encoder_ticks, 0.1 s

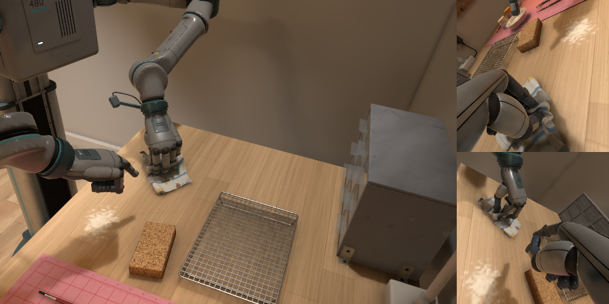R joints 54 75 122 105 -48 -67 -32, 505 -222 103, 5 12 -99, 36 92 13, 0, tips 33 78 95, 29 111 116, 5 29 74, -8 26 68, -19 29 64. L joints 90 35 69 118 -120 -61 86, 461 -29 14, 0 0 -100, -84 54 1, 0, tips 19 -43 120, 22 -58 122, 5 -58 121, -8 -30 70, -17 -31 61. Torso joints 728. Camera 928 -561 603, -37 71 -60, 85 52 9
2667,2899,3434,3247,1499,1284,1683,0,33,78,95,29,111,116,5,29,74,-8,26,68,-19,29,64,3068,2451,2832,3388,682,1349,3022,0,19,-43,120,22,-58,122,5,-58,121,-8,-30,70,-17,-31,61,728

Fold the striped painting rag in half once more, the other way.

2667,2899,3434,3247,1499,1283,1683,0,33,79,95,29,110,115,5,29,74,-9,26,69,-18,29,64,3078,2454,2833,3395,693,1346,3021,0,23,-50,117,21,-55,121,4,-61,123,-8,-30,68,-16,-31,63,728
